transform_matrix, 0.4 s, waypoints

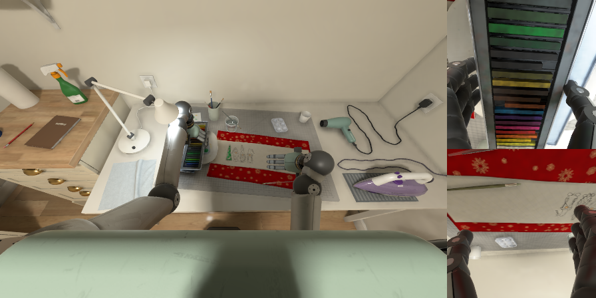R 453 -278 891, 50 1 -87, -1 100 1, 126, tips 0 -73 145, 23 72 147, 0 72 147, -23 72 147. L 611 155 817, -1 -8 -100, 6 100 -8, 105, tips 0 64 146, 23 -59 147, 0 -59 147, -23 -59 147. Base. Head 0 56. Camera 126 0 1482, 56 0 -83, 0 -100 0
right matrix: -0.866 -0.007 0.500 0.453 -0.003 1.000 0.009 -0.278 -0.500 0.006 -0.866 0.891; gripper: 0.126; thumb: 0.000 -0.073 0.145; index: 0.023 0.072 0.147; middle: 0.000 0.072 0.147; ring: -0.023 0.072 0.147
left matrix: -0.998 0.058 -0.008 0.611 0.059 0.995 -0.076 0.155 0.003 -0.076 -0.997 0.817; gripper: 0.105; thumb: 0.000 0.064 0.146; index: 0.023 -0.059 0.147; middle: 0.000 -0.059 0.147; ring: -0.023 -0.059 0.147
base: 0.000 0.000 0.000
head: 0.002 0.976

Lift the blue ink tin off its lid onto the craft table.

right thumb: 0.000 -0.074 0.145
left matrix: -0.930 -0.366 -0.009 0.540 -0.366 0.930 0.017 0.128 0.002 0.019 -1.000 0.816; gripper: 0.090; thumb: 0.000 0.046 0.148; index: 0.023 -0.049 0.148; middle: 0.000 -0.049 0.148; ring: -0.023 -0.049 0.148
head: 0.003 0.976
